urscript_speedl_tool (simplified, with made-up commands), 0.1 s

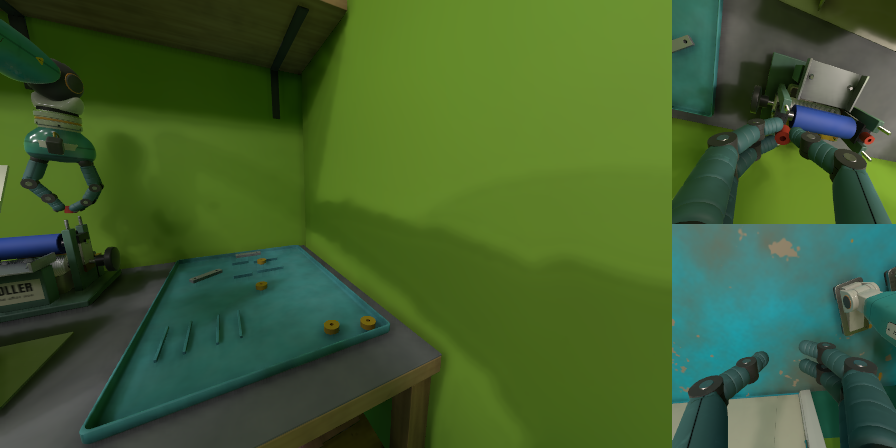R 99 700 -466, 0 100 0, -41 0 91, 33, tips 0 -26 146, 12 24 147, -12 24 147. L -556 49 466, -12 99 1, -76 -9 -65, 8, tips 0 14 145, 12 -9 145, -12 -14 147. Base. Head 46 11. Camera 1047, 0 19 98, 100 0 0

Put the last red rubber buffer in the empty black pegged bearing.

right: speedl(in_tool([0.000, 0.000, 0.000, 0.00, 0.00, 0.00]), a=5)
right: rq_move(188)
right: set_thumb([0.000, 0.000, 0.000])
right: set_index([0.000, 0.000, 0.000])
right: set_middle([0.000, 0.000, 0.000])
left: speedl(in_tool([-0.011, -0.001, 0.026, 0.12, -0.07, -0.02]), a=5)
left: rq_move(255)
left: set_thumb([0.000, 0.000, 0.000])
left: set_index([0.000, 0.000, 0.000])
left: set_middle([0.000, 0.000, 0.000])
set_base([0.000, 0.000, 0.00])
set_head([0.00, 0.00])
